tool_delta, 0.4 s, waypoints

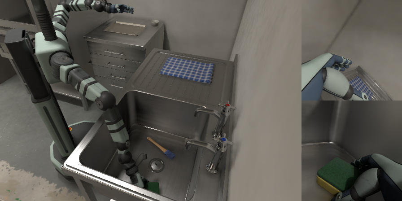R -15 975 424, 54 84 -6, 8 -13 -99, 79, tips 13 -7 104, 18 85 106, 3 85 105, -11 86 102. L -162 398 1328, 64 6 -77, -77 -5 -64, 81, tips 13 10 103, 18 -89 104, 3 -89 105, -11 -90 102. Camera 995, 0 66 75, 100 0 0

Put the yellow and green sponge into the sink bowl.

R505501493500500500499t500499500i500501500m500500500r500500500 L500500500500500500500
